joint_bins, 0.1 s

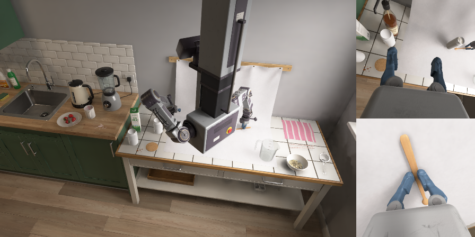R joints 68 71 12 62 -10 -21 -127, 127 -591 818, 0 0 -100, -86 51 0, 7. L joints 145 20 43 135 14 18 -33, 356 12 1183, 50 -55 -67, -74 -67 0, 72. Torso joints 707. Base. Camera -693 857 2236, 58 -49 -64, -65 -76 0

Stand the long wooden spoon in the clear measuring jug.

131 133 128 135 130 133 134 30 128 128 128 128 128 128 128 255 128 128 128 128
